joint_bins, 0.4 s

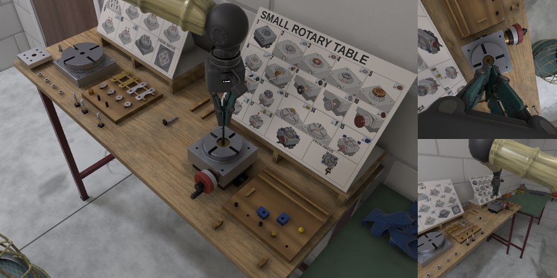R joints 111 -18 -71 96 -109 77 60, 721 -529 1042, 0 0 -100, -74 67 0, 4. Torso joints 654. Base. Camera 181 -946 1650, 53 45 -71, 65 -76 0

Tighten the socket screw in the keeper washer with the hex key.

125 128 125 127 131 131 166 0 128 128 128 128
